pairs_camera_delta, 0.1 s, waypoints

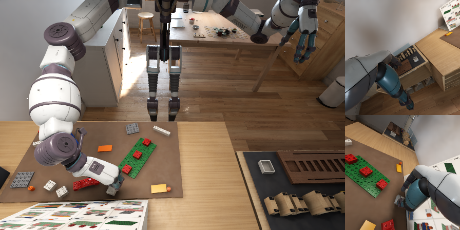R -236 262 656, -5 66 75, 96 25 -16, 15, tips 20 32 153, 23 81 155, 9 54 93. L 530 -291 755, -6 66 75, -6 -75 66, 119, tips 21 13 152, 30 -130 154, 6 -130 154. Base. Camera 748, 6 -67 -74

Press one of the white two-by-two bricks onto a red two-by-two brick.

R: position x=-10 y=+20 z=+0 rotation rx=+0.2 ry=-1.4 rz=-0.8 grip=+3 thumb thumb_x=+1 thumb_y=-2 thumb_z=+0 index index_x=-1 index_y=+5 index_z=+0 middle middle_x=+0 middle_y=+0 middle_z=+0 | L: position x=+0 y=+0 z=+0 rotation rx=-0.1 ry=+0.0 rz=+0.0 | base forward=+0 left=-1 turn_left=+0.0
